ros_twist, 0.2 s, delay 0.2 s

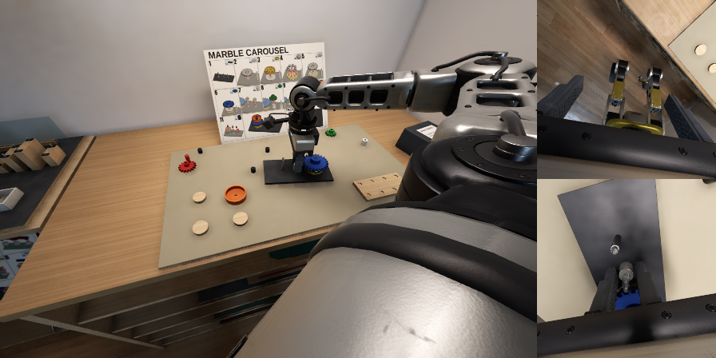R 345 -433 838, -1 0 -100, 75 -66 0, 25. L 317 128 1114, 0 0 -100, 0 -100 0, 110. Base. Head -46 46. Camera 96 -58 1230, 49 -50 -72, -72 -70 0

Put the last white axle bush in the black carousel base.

right_twist: {linear: {x: 0.000, y: 0.000, z: 0.104}, angular: {x: 0.00, y: 0.00, z: 0.00}}
right_gripper: {position: 0.025}
left_twist: {linear: {x: 0.000, y: 0.000, z: 0.000}, angular: {x: 0.00, y: 0.00, z: 0.00}}
left_gripper: {position: 0.110}
cmd_vel: {linear: {x: 0.000, y: 0.000}, angular: {z: 0.00}}
head: {pan: 0.00, tilt: 0.00}
